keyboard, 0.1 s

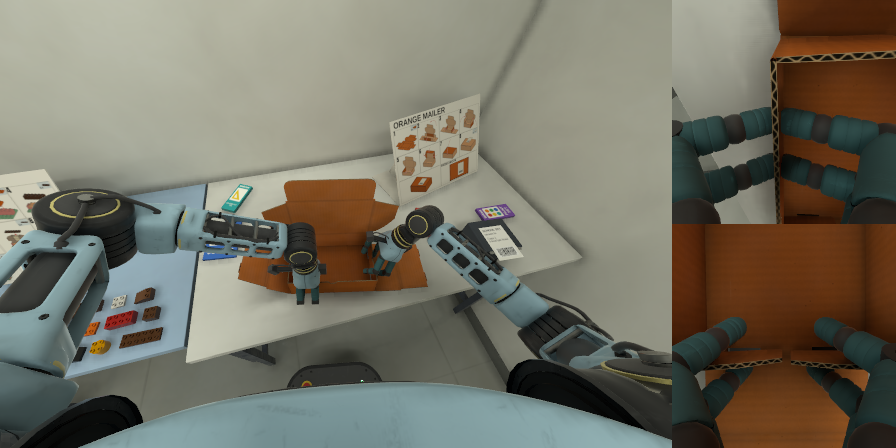R 103 610 310, -47 89 -1, -3 0 100, 47, tips 19 -34 129, 19 29 127, -19 26 129, -19 -34 131. L -71 613 230, 1 100 -4, -3 4 100, 0, tips 19 3 105, 19 -10 106, -19 -10 105, -19 3 105. Base. Head -4 54. Camera 651, 0 81 59, 100 0 0

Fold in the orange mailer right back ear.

R> a3 f3 l1 x42 index 0 1 0 ring 0 1 0
